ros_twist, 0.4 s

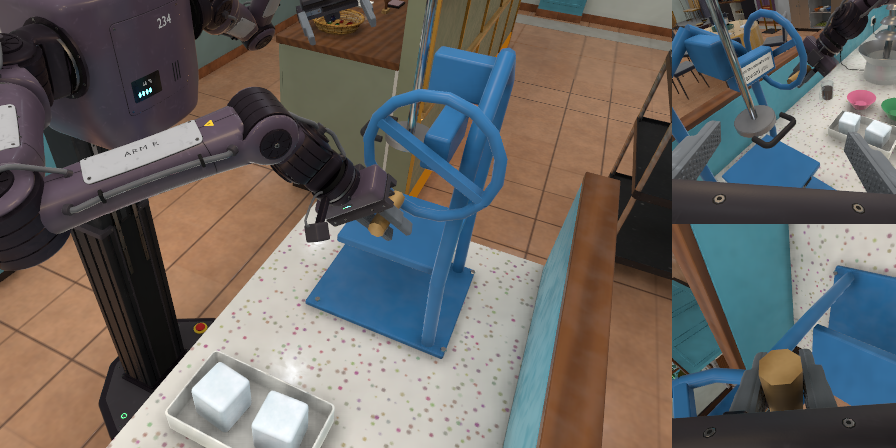R 628 -69 368, 59 41 -70, -77 0 -64, 26. L 381 242 534, 65 -69 -31, -76 -60 -25, 110. Camera 777 -648 871, -30 70 -65, 90 43 5

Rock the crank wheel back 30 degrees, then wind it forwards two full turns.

right_twist: {linear: {x: 0.181, y: -0.001, z: 0.028}, angular: {x: 0.00, y: 0.07, z: 0.01}}
right_gripper: {position: 0.022}
left_twist: {linear: {x: 0.008, y: 0.000, z: -0.002}, angular: {x: 0.00, y: 0.00, z: 0.00}}
left_gripper: {position: 0.110}
